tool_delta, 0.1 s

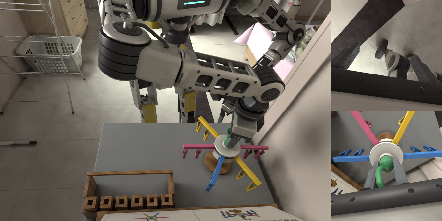R 224 459 311, 0 100 0, 32 0 95, 27. L 376 763 652, 0 100 0, -76 0 -65, 110. Base. Camera 1405, 6 74 66, 100 -7 0

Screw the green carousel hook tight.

R500500500500500525495 B500500500
